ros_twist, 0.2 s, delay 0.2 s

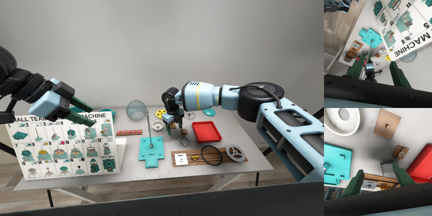R 478 -111 74, -22 -14 -97, 51 -86 0, 70. L 375 210 324, 20 -43 -88, 91 42 0, 60. Base. Camera 113 -7 577, 74 -6 -67, -8 -100 0

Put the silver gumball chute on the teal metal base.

right_twist: {linear: {x: -0.017, y: -0.024, z: -0.011}, angular: {x: 0.00, y: 0.00, z: 0.00}}
right_gripper: {position: 0.070}
left_twist: {linear: {x: 0.000, y: 0.000, z: 0.000}, angular: {x: 0.00, y: 0.00, z: 0.00}}
left_gripper: {position: 0.060}
cmd_vel: {linear: {x: 0.000, y: 0.000}, angular: {z: 0.00}}
